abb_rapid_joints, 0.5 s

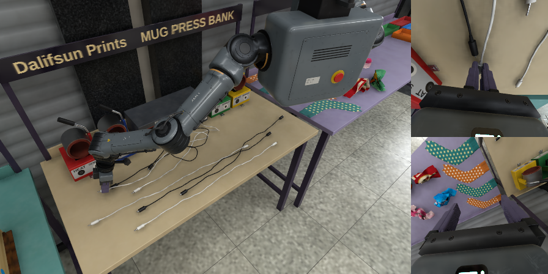R joints 134 -11 122 75 84 47 -144, 541 -374 1342, 0 0 -100, 0 100 0, 94. L joints -41 47 45 63 -56 -32 115, 85 793 832, -2 25 -97, -100 -7 0, 11. Torso joints 536. Base. Camera -694 587 1730, 71 -22 -66, -30 -95 0
T_ROB_R: MoveAbsJ [134.2,-11.2,121.5,74.8,84.0,46.7,-143.7], vmax, fine, tool0;
T_ROB_R: g_MoveTo 94.0;
T_ROB_L: MoveAbsJ [-40.9,46.7,45.2,62.7,-55.8,-32.3,115.0], vmax, fine, tool0;
T_ROB_L: g_MoveTo 10.8;
Set_torso [536.2];
Set_base [0.0,0.0,0.0];

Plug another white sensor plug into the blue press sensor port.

T_ROB_R: MoveAbsJ [134.1,-11.2,121.5,74.9,84.0,46.6,-143.7], vmax, fine, tool0;
T_ROB_L: MoveAbsJ [-51.7,41.9,57.7,81.9,-66.1,-33.6,114.8], vmax, fine, tool0;
T_ROB_L: g_MoveTo 0.0;
Set_base [-0.1,0.0,0.0];
